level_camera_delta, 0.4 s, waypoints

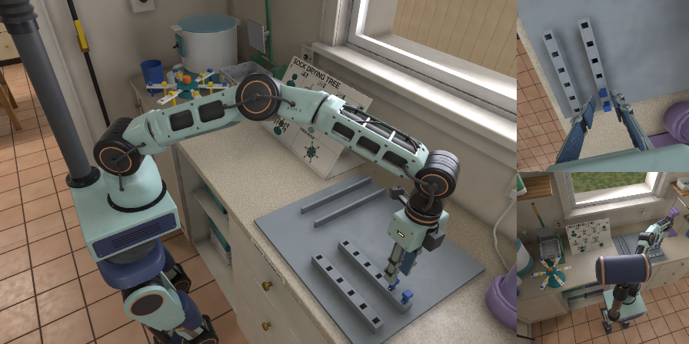R 313 684 488, 0 100 0, 86 0 51, 36. Base. Camera 793, 0 63 78, 100 0 0

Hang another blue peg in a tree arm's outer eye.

R500526501 B500500500
